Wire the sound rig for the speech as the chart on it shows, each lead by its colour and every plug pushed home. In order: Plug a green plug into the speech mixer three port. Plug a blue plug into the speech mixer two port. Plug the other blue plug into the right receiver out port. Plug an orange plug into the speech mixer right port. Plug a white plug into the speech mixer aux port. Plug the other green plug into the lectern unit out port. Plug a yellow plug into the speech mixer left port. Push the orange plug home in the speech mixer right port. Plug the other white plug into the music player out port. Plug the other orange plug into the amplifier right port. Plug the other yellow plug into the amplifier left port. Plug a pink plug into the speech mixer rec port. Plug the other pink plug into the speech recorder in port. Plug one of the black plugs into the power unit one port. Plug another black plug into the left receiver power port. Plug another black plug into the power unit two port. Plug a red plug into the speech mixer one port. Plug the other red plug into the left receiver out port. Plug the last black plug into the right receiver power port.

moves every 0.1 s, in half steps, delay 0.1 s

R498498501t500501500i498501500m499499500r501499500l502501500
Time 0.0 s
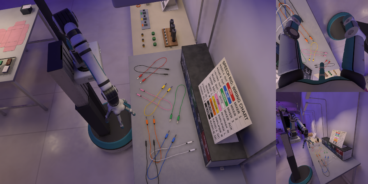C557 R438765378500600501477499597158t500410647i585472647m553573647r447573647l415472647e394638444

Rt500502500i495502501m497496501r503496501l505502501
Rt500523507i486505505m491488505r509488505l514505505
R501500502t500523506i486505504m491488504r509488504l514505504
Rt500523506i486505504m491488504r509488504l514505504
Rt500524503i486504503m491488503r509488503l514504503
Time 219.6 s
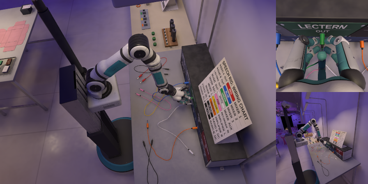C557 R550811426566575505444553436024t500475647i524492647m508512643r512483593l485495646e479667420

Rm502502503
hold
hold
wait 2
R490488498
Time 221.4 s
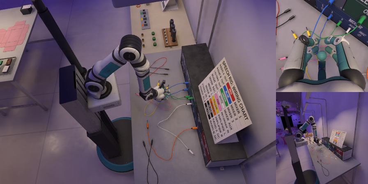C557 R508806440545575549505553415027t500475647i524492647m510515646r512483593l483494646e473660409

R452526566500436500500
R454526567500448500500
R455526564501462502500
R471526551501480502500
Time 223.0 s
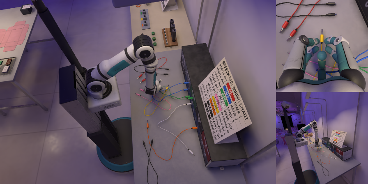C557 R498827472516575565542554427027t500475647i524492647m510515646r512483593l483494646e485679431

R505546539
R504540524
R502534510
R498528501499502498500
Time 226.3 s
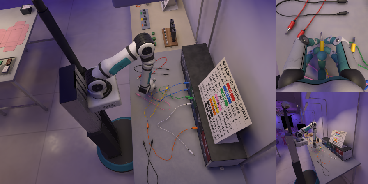C557 R481828472518575564542553426024t500475647i524492647m507513645r512483593l485498644e485681436

R448488413
R468490409
R483492414501500502500
R495490415
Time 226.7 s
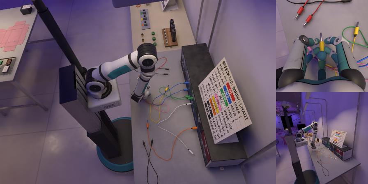C557 R473826454518574565542554427024t500475647i524492647m507513645r512483593l486499644e488682412

R502490412500502500500
R511490407500510500500
R518490404500520500500
R531488403498534501500
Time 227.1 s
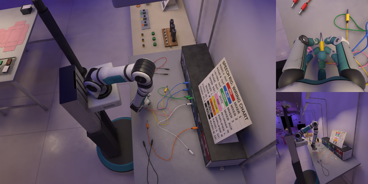C557 R476824433523574563536554424024t500475647i524492647m507513645r512483593l486499644e481679385

R546488407498544501500
R561488418500548500500
R572488429500552500500
R579488435498552501500
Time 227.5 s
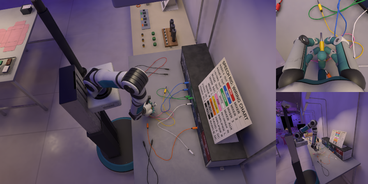C557 R489821414544574551506554416024t500475647i524492647m507513645r512483593l486499644e473675375

R584486441498552501500
R587488444499552498500
R590492445499552498500
R592498451499552498500
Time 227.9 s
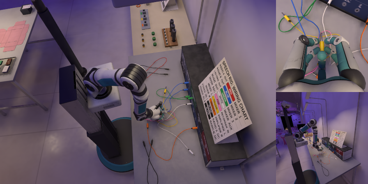C557 R506819402558574533477554419024t500475647i524492647m507513645r512483593l486499644e473672378

R593504457500552500500
R593520468498546501500
R593534478497536499500
R588548493497524499500
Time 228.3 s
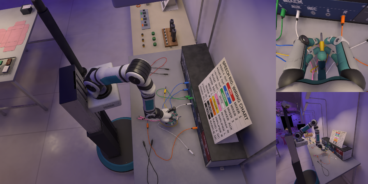C557 R531823392566574509448554434024t500475647i524492647m507513645r512483593l486499644e481676388

R580554505498512501500
R564538508
R546516507499502498500
R523504503
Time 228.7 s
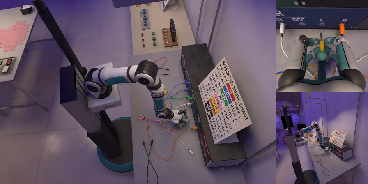C557 R546832392567574504444554437024t500475647i524492647m507513645r512483593l486499644e487685393

R505500502
hold
hold
hold
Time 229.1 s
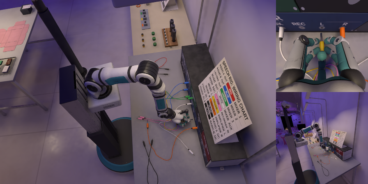C557 R547832393567574504444554437024t500475647i524492647m507513645r512483593l486499644e488686394

hold
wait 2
R509498501500506500500
R519496503500512500500
R517496504500510500500
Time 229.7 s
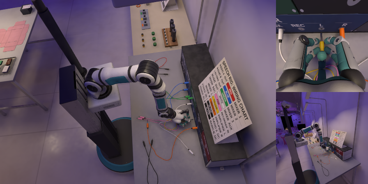C557 R548832393567574502442554439024t500475647i524492647m507513645r512483593l486499644e488686394

R512496502
R506498500
R506500498
R506498500
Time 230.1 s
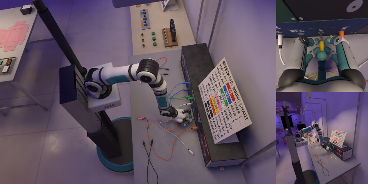C557 R551832393567574500440554440024t500475647i524492647m507513645r512483593l486499644e488686397

R507498501
hold
hold
hold
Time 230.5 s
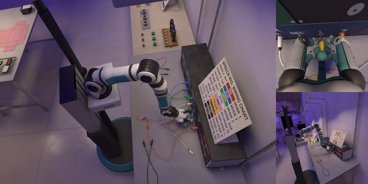C557 R552832393567574500440554440024t500475647i524492647m507513645r512483593l486499644e489686397

R502496499
R507496501
R512496502
R509496501
R506494500
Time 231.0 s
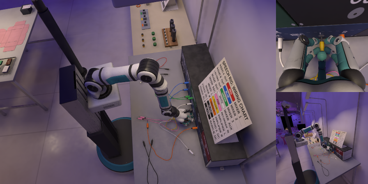C557 R554832393567574500440554440025t500475647i524492647m506514645r512483593l485500644e489686397

R504496500
hold
hold
Rm504505500l494498500
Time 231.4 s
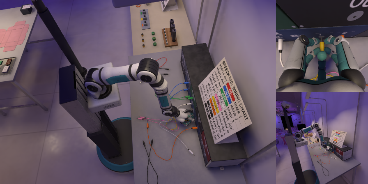C557 R554831393567575500440554440025t500475647i524492647m506515645r512483593l485501644e489686397

hold
hold
Rm504505499l494497499
Rm504502501l496496501
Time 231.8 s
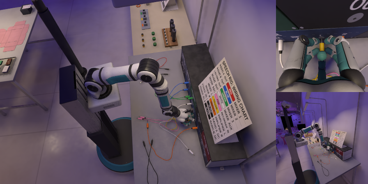C557 R555831393567574500440554440028t500475647i524492647m509519645r512483593l480499644e489686397

Rm503500501l498495502
Rm502498502l501496502
Rl502498502
hold
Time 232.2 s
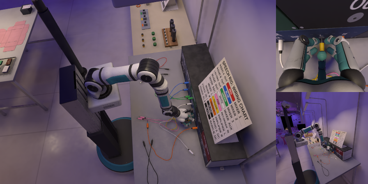C557 R555831393567574500440554440030t500475647i524492647m513519646r512483593l478494645e489686397

Rl501499501
Rm500499500
hold
R496498500
R482504499500496500500
R469510498500492500500
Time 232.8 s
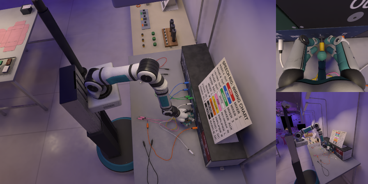C557 R554831393567574500441554440030t500475647i524492647m513518646r512483593l479493646e489686397

R464512496500492500500
R467512494500492500500
R480506498
hold
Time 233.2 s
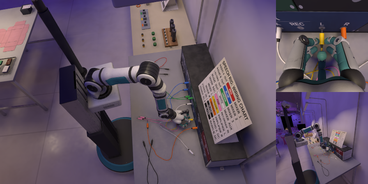C557 R547834393567574504444554437030t500475647i524492647m513518646r512483593l479493646e488688394

hold
hold
Rm496495500l506502500
Rm495492497l509503497
Rm494492497l509503497
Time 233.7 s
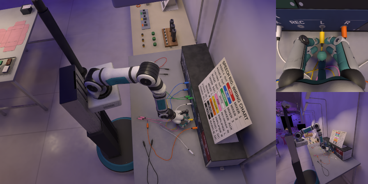C557 R547834393567574504444554437028t500475647i524492647m512516647r512483593l481494647e488688394

Rm494491495l510504495
Rm494492496l509503496
Rm494492496l509503496
Rm495493496l509503496
